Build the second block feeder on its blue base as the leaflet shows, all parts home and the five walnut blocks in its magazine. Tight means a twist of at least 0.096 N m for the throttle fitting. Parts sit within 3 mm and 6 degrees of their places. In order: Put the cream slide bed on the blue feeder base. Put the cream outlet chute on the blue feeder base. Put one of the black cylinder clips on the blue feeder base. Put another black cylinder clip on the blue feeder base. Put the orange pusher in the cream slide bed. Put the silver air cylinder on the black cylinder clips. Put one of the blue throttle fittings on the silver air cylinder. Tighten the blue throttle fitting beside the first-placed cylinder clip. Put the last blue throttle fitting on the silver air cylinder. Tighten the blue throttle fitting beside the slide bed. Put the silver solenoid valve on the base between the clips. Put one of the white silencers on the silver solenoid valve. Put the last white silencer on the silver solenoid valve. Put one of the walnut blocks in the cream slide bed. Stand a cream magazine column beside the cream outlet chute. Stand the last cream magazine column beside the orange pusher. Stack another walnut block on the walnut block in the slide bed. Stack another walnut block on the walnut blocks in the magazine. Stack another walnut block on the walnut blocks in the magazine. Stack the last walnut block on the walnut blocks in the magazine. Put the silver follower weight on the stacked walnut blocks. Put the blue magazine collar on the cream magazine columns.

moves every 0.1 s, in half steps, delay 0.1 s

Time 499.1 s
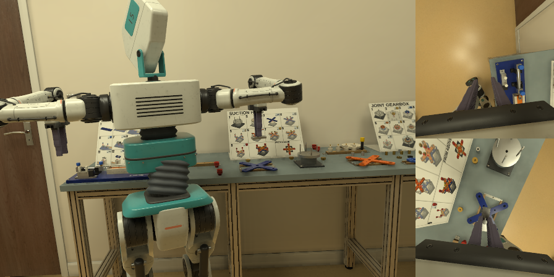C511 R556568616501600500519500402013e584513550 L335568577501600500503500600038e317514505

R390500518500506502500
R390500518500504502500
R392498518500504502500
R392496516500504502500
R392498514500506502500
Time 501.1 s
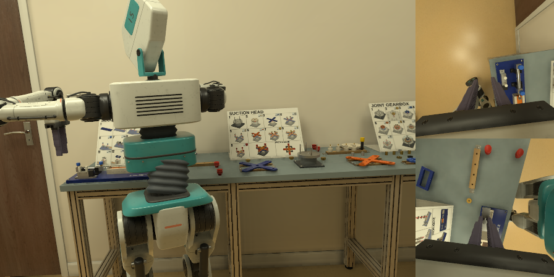C511 R437568618501600500501500400013e505511639 L335569577501600500503500600038e317515505

R394502480500502502500
R396504484500504502500
R418512490
R446520493
R474516499
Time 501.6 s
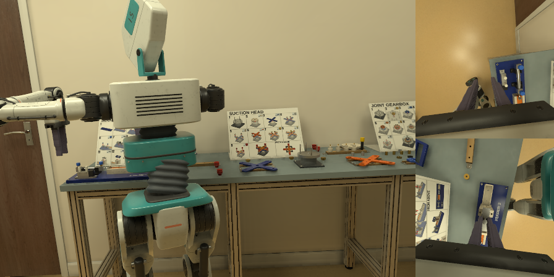C511 R411570613501600501499501400013e481510634 L335569577501600500503500600038e317515505

R492504502
hold
R500500500
R500500500
hold
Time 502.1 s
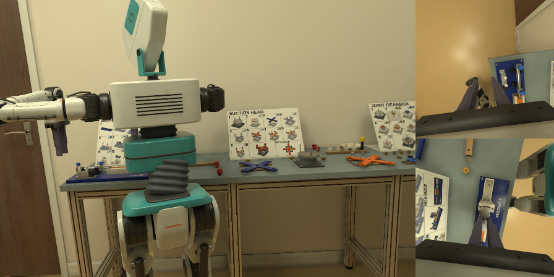C511 R409571613500600501499501400013e481511634 L335569577501600500503500600038e317515505

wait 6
R498500500
R498504500500502502500
R500506498
hold
R500504500
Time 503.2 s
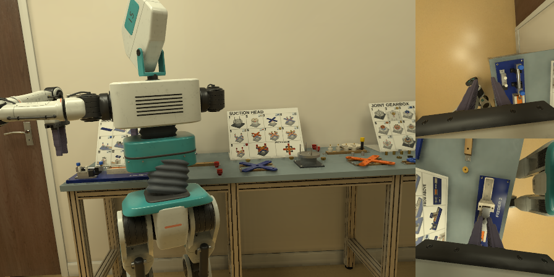C511 R409572613499600501498501400013e481512634 L335569577501600500503500600038e317515505

R500504500
R500506500
R500506500
R500508500
R500508500
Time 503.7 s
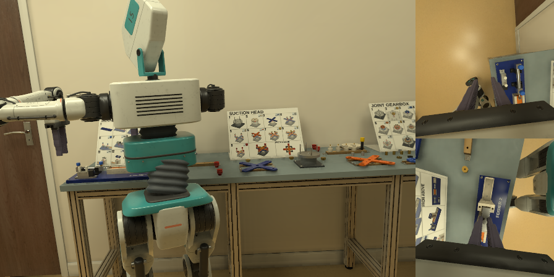C511 R408574613499600501498501400013e481513634 L335569577501600500503500600038e317515505

R500510500
R500510500
R500510500
R500510500
R500510500
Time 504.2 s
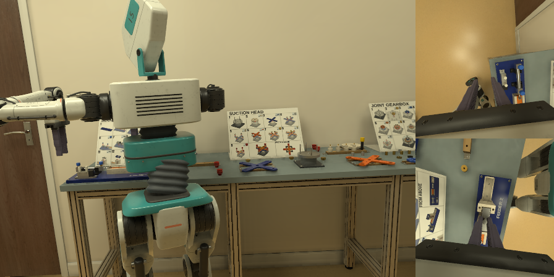C511 R408577613499600501498501400013e481514634 L335569577501600500503500600038e317515505

R500510500
R500510500
R500508500
R500508500
R500506500
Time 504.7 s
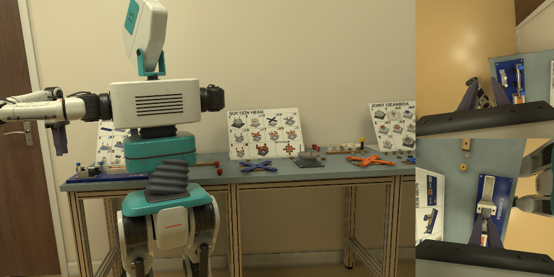C511 R408580613499600501498501400013e481516634 L335569577501600500503500600038e317515505

R500506500
R500506500
R500498500
hold
R500500500
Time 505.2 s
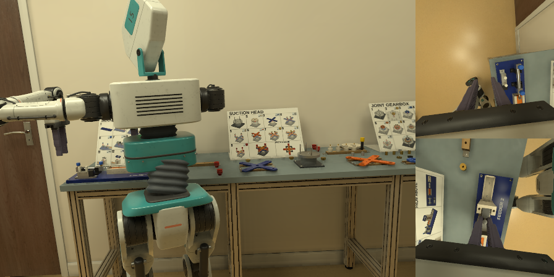C511 R408580613500600501498501400013e481516634 L335569577501600500503500600038e317515505

hold
hold
hold
R500502500500500500515
hold
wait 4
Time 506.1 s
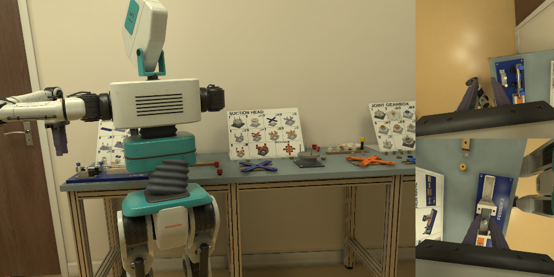C511 R408581613500600501498501400028e481516634 L335569577501600500503500600038e317515505

R500498500
R500488500
R500474500
R500464500
R500460500
R500470500
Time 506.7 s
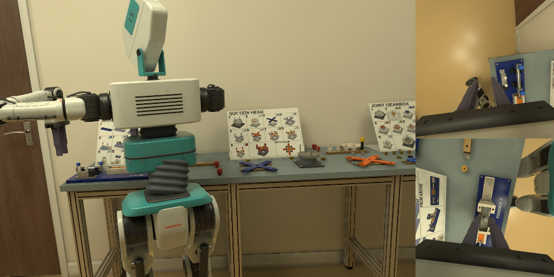C511 R408573613499600501498501400028e481512634 L335569577501600500503500600038e317515505

hold
hold
R514498512500492498540
R533494525500484498540
R549490537498478498540
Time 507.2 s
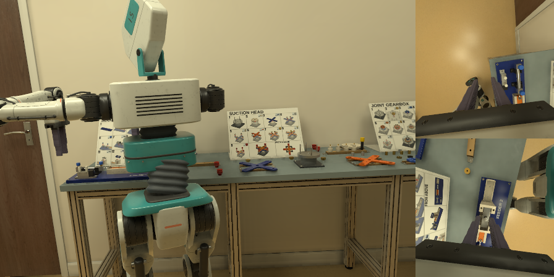C511 R412571616500600501504501400028e484511635 L335569577501600500503500600038e317515505

R557490545498474498540
R557494551500470496540
R555498553502470496540
R549502555502470496538
R543504557502470496500
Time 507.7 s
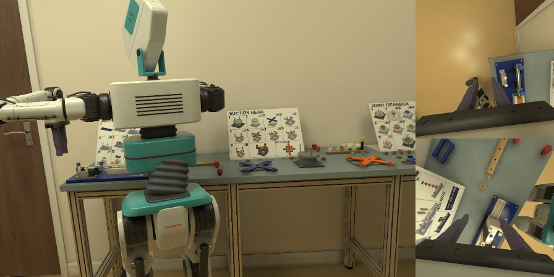C511 R427570630502600501531500405112e500511638 L335569577501600500503500600038e317515505

R541506557504472496500
R541506557504472496500
R541506557502470498500
R539506559502470498500
R539506559504470496500
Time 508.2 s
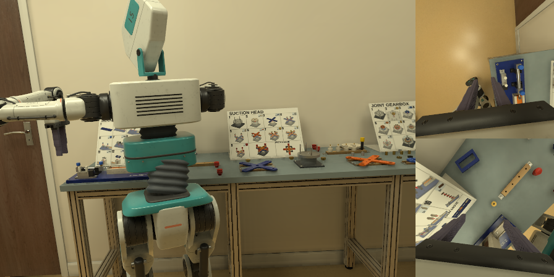C511 R438572646504600504557501418112e510512639 L335569577501600500503500600038e317515505

R541506557504470496500
R541506557504470498500
R541506557504472498500
R541506557502472496500
R541506559502470496500
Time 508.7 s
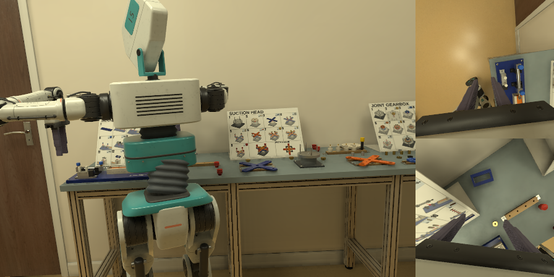C511 R450573661505600508578501437112e519513638 L335569577501600500503500600038e317515505

R541508559504470498500
R543508557504470498500
R543508557504472496500
R539510557504472496500
R533526555502476498500
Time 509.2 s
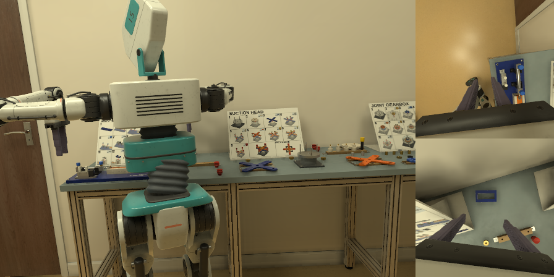C511 R462576678505599512592500462112e526514637 L335569577501600500503500600038e317515505

R527544553502480498500
R519562548502488498500
R511570540502494500500
R505560530502496500500
R504546524
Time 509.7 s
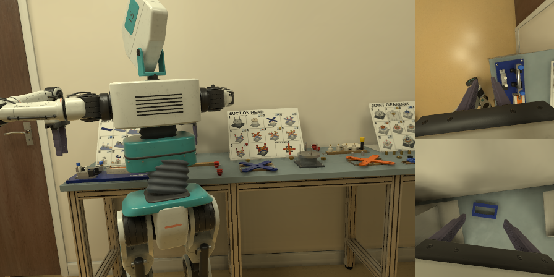C511 R467591690504599513596500472112e524521637 L335569577501600500503500600038e317515505

R502530516
R500516508
R500506502
R500502502500498500500
hold
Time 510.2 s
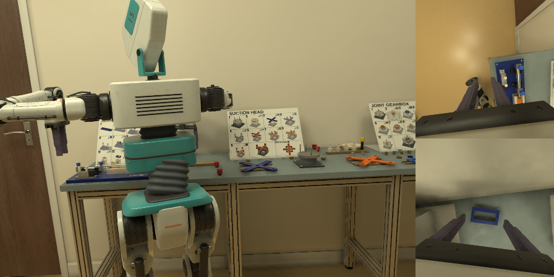C511 R467596692504599514596500473112e523523637 L335569577501600500503500600038e317515505

hold
hold
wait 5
R502510500
R502522502
R502532504500502502500
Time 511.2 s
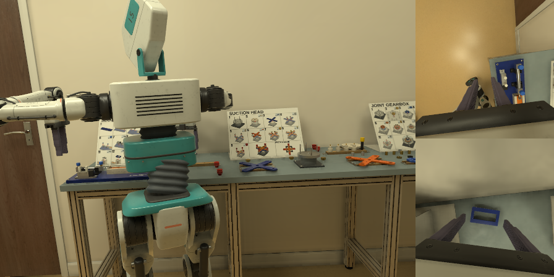C511 R467598692504599514596500473112e523524637 L335569577501600500503500600038e317515505

R502536504
R504534504
R502524504
R500516502
R500510500
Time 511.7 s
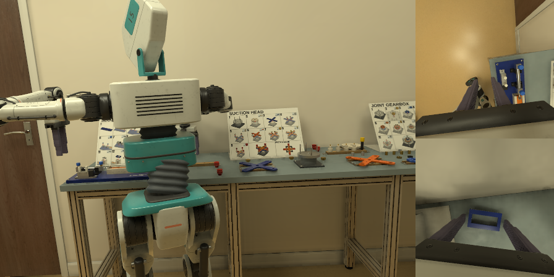C511 R468606693503599513596500472112e522527637 L335569577501600500503500600038e317515505

hold
hold
R500500502500500500460
R500500502500500500460
R500500500500500500460
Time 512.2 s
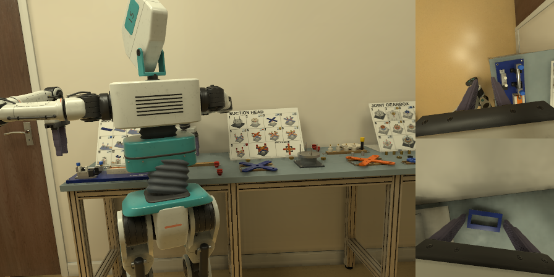C511 R468606693503599513596500472112e522528637 L335569577501600500503500600038e317515505

hold
hold
R500500500500500500460
R500500500500500500490
R500500500500500500490
R500500500500500500490
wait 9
R500480498
R500456494
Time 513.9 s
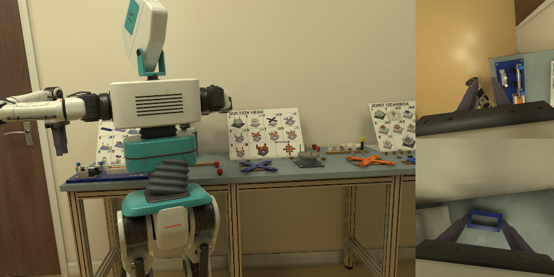C511 R468606693504599513596500472095e522527637 L335569577501600500503500600038e317515505

R496432486
R494420476
R491414470498498500500
R491416466498496500500
R489418462
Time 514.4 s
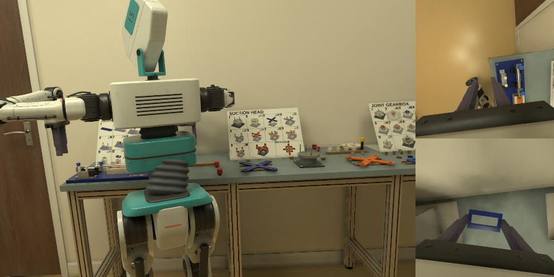C511 R466586688503599514596501473095e527517636 L335569577501600500503500600038e317515505

R485424458500496500500
R469448445500494500500
R455474433498494498500
R447486427498494498500
R445490427498492500500
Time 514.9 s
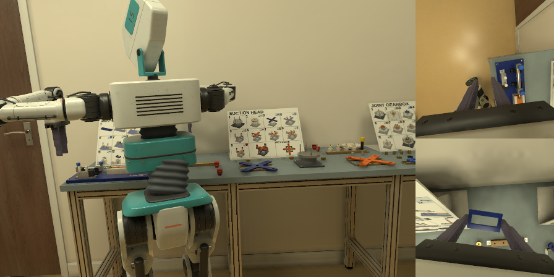C511 R458571673503599514598500478095e525512637 L335569577501600500503500600038e317515505

R445490429498492502500e470488505
R445490429500492500500 Le500500500
R445490427500492500500
R445490427498492500500
R447492427498494500500
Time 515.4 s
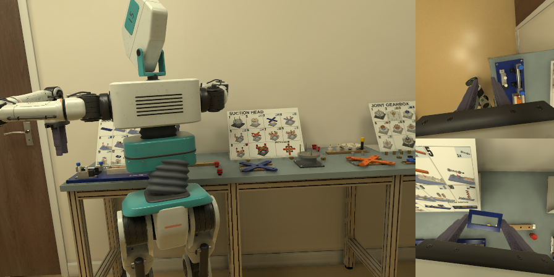C511 R443568652502599514599500485095e514509638 L335569577501600500503500600038e317515505

R447490427500494500500
R447490427500492502500
R445490427498492502500
R445490429498492500500
R445492429500492500500
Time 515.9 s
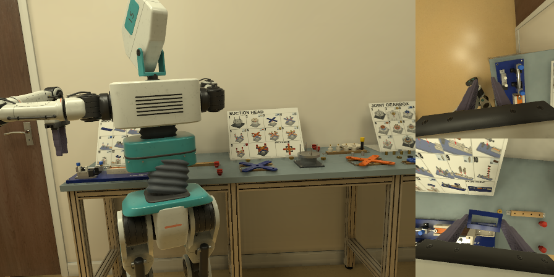C511 R427566632501599514600500492095e498506638 L335569577501600500503500600038e317515505

R441496431500494500500
R439502435500494500500
R447508449
R459508465498496502500
R476506478
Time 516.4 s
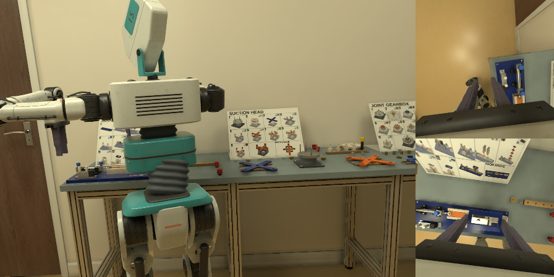C511 R412566616501599514600499497095e480505633 L335569577501600500503500600038e317515505

R486504486
hold
hold
hold
hold
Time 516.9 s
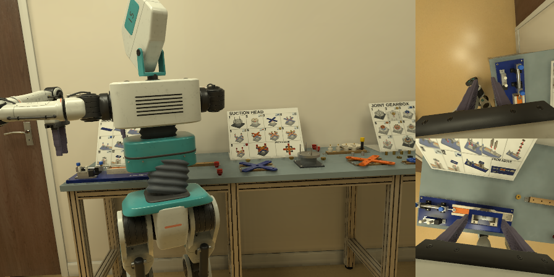C511 R409567613500599513600500498095e479506632 L335569577501600500503500600038e317515505

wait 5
R500504500
R500508498502500500500
R502512498
R502512498
R502510498
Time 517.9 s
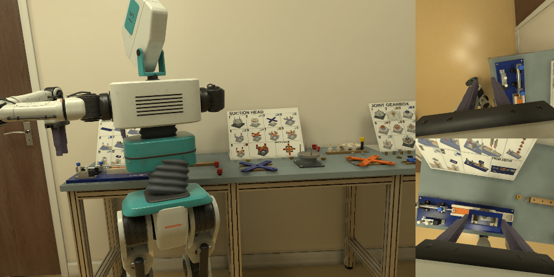C511 R410569613500599514600500498095e479507633 L335569577501600500503500600038e317515505

R500510500
R500510500
R500510500
R500510500
R500510500
